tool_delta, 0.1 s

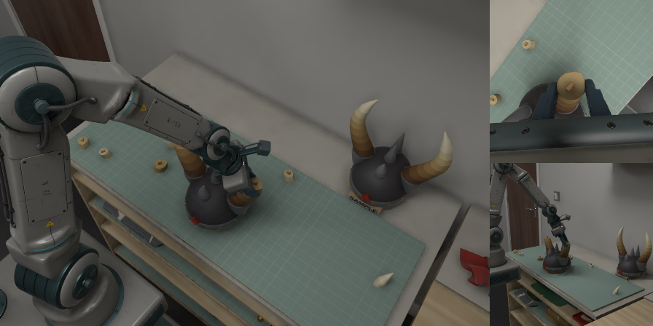R 32 823 552, 41 90 14, 13 9 -99, 37. Base. Camera 1042, 1 80 60, 100 -2 0

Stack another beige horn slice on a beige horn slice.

R500500501500500500490 B500500500
